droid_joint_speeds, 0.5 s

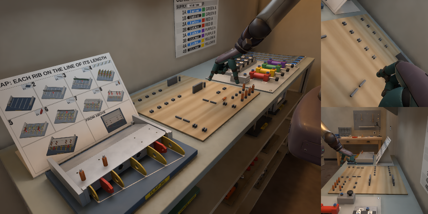R joints 64 38 33 112 39 17 -93, 480 -193 123, 1 0 -100, 96 28 0, 70, tips 16 -11 124, 15 105 124, 7 44 75, -10 40 66, -21 39 60. Torso joints 766. Base. Camera 76 590 444, 63 -62 -46, -72 -69 -7

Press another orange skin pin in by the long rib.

[0.02, 0.15, -0.02, -0.06, 0.03, -0.14, -0.01, 0.45, -0.002, 0.031, 0.002, -0.002, -0.032, 0.002, 0.000, 0.000, -0.002, 0.000, 0.000, 0.002, 0.000, 0.000, 0.001, 0.000, 0.000, 0.000, 0.000]
